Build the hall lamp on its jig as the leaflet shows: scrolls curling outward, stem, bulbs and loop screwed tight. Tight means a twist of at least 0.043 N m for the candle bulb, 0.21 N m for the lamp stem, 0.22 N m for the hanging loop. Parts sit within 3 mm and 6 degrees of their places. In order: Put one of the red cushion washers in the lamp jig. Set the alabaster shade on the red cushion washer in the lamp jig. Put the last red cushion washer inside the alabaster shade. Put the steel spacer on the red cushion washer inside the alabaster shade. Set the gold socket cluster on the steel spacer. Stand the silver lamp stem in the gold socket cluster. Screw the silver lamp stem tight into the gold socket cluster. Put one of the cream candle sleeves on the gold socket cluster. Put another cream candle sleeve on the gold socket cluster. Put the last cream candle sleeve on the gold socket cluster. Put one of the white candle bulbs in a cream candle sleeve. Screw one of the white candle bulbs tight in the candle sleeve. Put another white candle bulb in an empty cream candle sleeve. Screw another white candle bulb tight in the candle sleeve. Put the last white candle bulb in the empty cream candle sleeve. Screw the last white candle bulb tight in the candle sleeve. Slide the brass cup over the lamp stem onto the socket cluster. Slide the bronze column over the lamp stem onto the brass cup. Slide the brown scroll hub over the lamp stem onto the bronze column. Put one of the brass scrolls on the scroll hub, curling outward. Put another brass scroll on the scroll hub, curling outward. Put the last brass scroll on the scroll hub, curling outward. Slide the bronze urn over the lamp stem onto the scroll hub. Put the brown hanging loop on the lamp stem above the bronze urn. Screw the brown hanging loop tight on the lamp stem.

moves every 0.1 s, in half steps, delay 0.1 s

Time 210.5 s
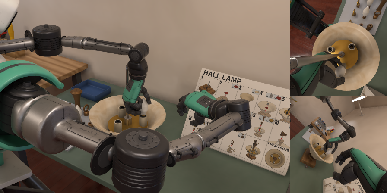C528 R534626454490581557438450560028t515525624i524568625m506569625r490540566l479539560e499589356 L499643499551582528575443533036t514479625i525429626m506428625r490457556l478458551e417587513

L505500496487426493500t500503500i500497500m500497500
L505500496481404495500t500505500i500495500m500495500r500502504l500502503e503506495
L506498498476396502500t501503500i499497500m500498500r500501503l500501503
L506496501473396504500r500502507l501502506
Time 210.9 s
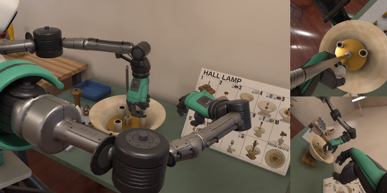C528 R534626453490581557438450560028t515525624i524568625m506569625r490540566l479539560e499588356 L500643499533584542543447573044t514482625i525424626m506424625r490458558l478459552e417588513

L507498502470396504500l501500504
L508498504476396502500r500500504l500500503e488508517
L507498505483394501500r500500502l500500502e485500525
L507498505490392503500r500500502
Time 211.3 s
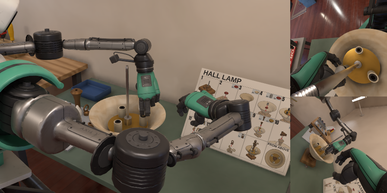C528 R534626454490581557438450560028t515525624i524568625m506569625r490540566l479539560e499588356 L500643499498593537477464590044t515483625i524424625m506424625r490459563l478460557e417590513

L505496503492392506500
L505500503495392507500r500500502l500500501
L505500503495390504500e487488519
L505500506498390504500
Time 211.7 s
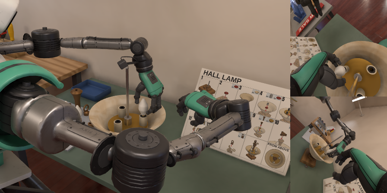C528 R534626453490581557438450560028t515525624i524568625m506569625r490540566l479539560e499588356 L501643500470594518419465548044t515483625i524424625m506424625r490459566l478460558e414590516

L502500506501392507500l501501501
L501500507500392510500
L499500506498392510500e510484490
L499500506496392508500
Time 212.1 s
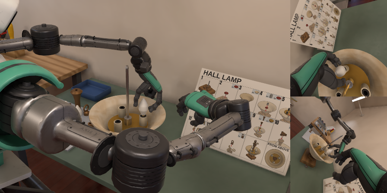C528 R534626453490581557438450560028t515525624i524568625m506569625r490540566l479539560e499588356 L501643500462592489411460476044t515483625i524424625m506424625r490459566l479461560e414587517

L498500507498390507500
L495502507493390508500e508496488
L494500505488392507500e508498491
L494500505486406509500e507504492
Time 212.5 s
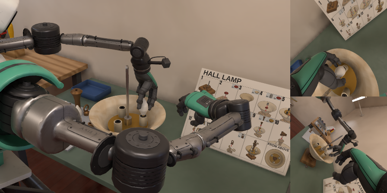C528 R534626453490581557438450560028t515525624i524568625m506569625r490540566l479539560e499588356 L501643500478589459458454422044t515483625i524424625m506424625r490459566l479461560e415586515

L495502504486426509500e505508493
L497500503489452506500
L497498500495478504500
hold
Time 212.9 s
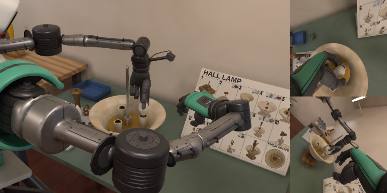C528 R534626454490581557438450560028t515525624i524568625m506569625r490540566l479539560e499588356 L501643501497584446500446416044t515483625i524424625m506424625r490459566l479461560e416587514

hold
hold
hold
L500498500500504500500t500496500i500503500m500503500
L500498500502508499500t500494500i500505500m500505500
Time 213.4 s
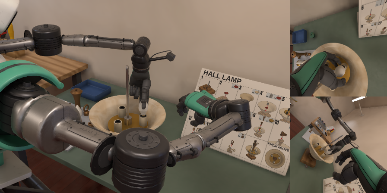C528 R534626453490581557438450560028t515525624i524568625m506569625r490540566l479539560e499588356 L500643501497584446500446416044t515483625i524424625m506424625r490459566l479461560e416587514

L500498500503514497500i500505500
L500498500505524496500t500494500i500505500m500505500
L503498497511554494500t500495500i500505500m500499500
L505498496517586492500t500496499i500502500m500501500
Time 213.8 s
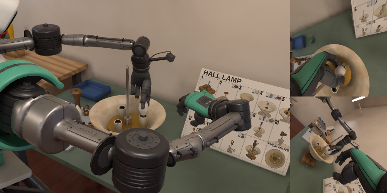C528 R534626454490581557438450560028t515525624i524568625m506569625r490540566l479539560e499588356 L500643501491586449486448415034t515478625i524429626m506428626r490459566l479461560e416586514

L505498493514604491500t500491498i499503499m500504499r500500498l500500498e492492509
L505498493509608492500t501487496i499506498m500507498r500500497e490494510
L502500493505608493500i499507498l501500497e490502510
L501500494502608493500t500487497i499508498m500507498r500500497
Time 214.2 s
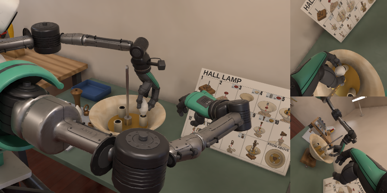C528 R534626453490581557438450560028t515525624i524568625m506569625r490540566l479539560e499589356 L501643500466591475428457446031t516475624i524429625m506429625r490459564l479461558e415585516

L499498493502608490500r500500497l501499497
L497498493500608487500t500488498
L497498493500608490500r500500497l500500498e489512509
L496498495499608493500l500500498e506508495
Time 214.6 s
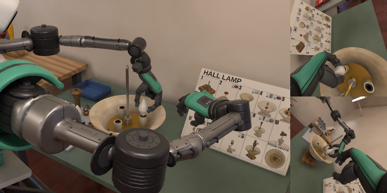C528 R534626453490581557438450560028t515525624i524568625m506569625r490540566l479539560e499588356 L500643500464593506408464515030t515474624i524429625m506429625r490459561l479460555e413588518

L495498494503608495500
L495498494505608493500r500499497l500499498
L495498497505608493500
L493498498507610492500e511500486
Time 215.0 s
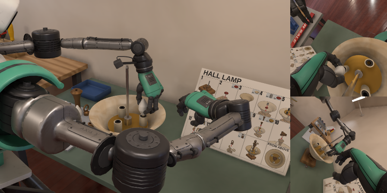C528 R534626454490581557438450560028t515525624i524568625m506569625r490540566l479539560e499588356 L500644499483594531445465576030t515475624i524429625m506429626r490459558l479460553e415590516

L493498498512608496500r499499498l500499499
L493498498520606499500
L492500496527604499500
L490500498532604495500e497484505
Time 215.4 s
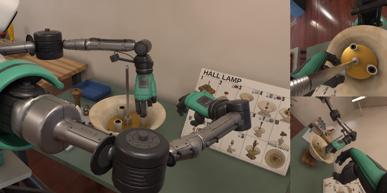C528 R534626454490581557438450560028t515525624i524568625m506569625r490540566l479539560e499588356 L500644499515590542514456589031t515475625i524430625m506429625r490458556l478459551e417590512

L491500502529606497500e492482509
L491498505524602501500e496486508
L494498505518586503500e499490506
L498498504514564504500e497492503
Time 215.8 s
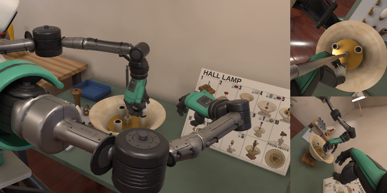C528 R534626453490581557438450560028t515525624i524568625m506569625r490540566l479539560e499588356 L499644499547582533567443548032t516477625i524430625m506430625r490458556l478458551e417588513

L500498503508534504500
hold
Lt498485496i500506499m500505499r500499500
hold
